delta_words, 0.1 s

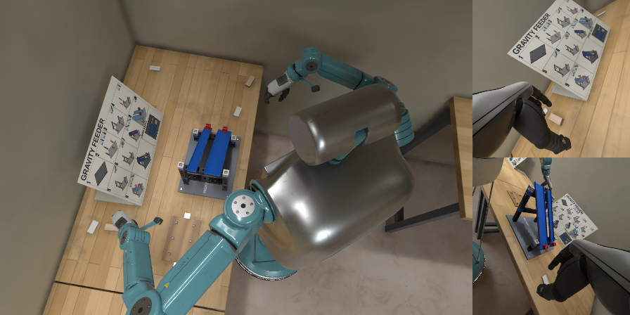R 201 1071 654, 0 100 0, -96 0 -27, 21, tips 15 22 125, 15 73 125, 6 43 74. L -321 1146 180, -1 100 0, 79 1 -61, 48, tips 15 -4 125, 15 -90 126, 7 -44 74. Base. Camera 1282, 4 93 36, 100 -5 0

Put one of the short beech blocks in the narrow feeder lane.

R right 0 open 1t500500500i500500500m500500500 L left 19 down 14 near 10 ccw 8 open 2t500501500i500500500m500500500 B500500500
